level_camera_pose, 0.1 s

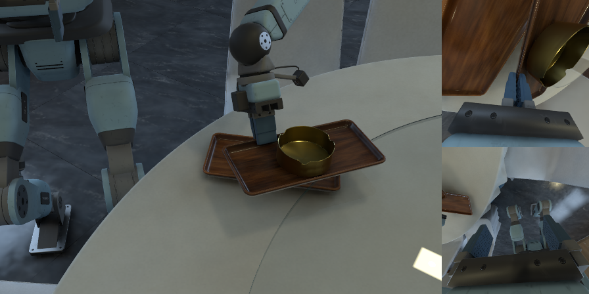R -292 335 653, 0 100 0, -98 0 -18, 94. L 89 571 701, 18 85 -50, 28 -53 -80, 4. Camera 678, 1 65 76, 100 -1 0
R427584413500600500402500482094 L522643425518585450528447420004

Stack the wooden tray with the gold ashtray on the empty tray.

L520643433514584448520446418000
